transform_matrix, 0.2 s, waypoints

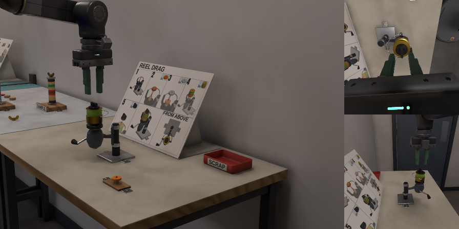R 620 228 230, 0 0 -100, -93 -36 0, 29. Camera 364 -1087 469, 35 91 -23, 93 -36 1
matrix: 0.357 -0.934 -0.001 0.620 -0.934 -0.357 -0.003 0.228 0.002 0.002 -1.000 0.230; gripper: 0.029

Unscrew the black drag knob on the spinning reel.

matrix: 0.358 -0.934 -0.001 0.620 -0.934 -0.358 -0.003 0.228 0.002 0.002 -1.000 0.227
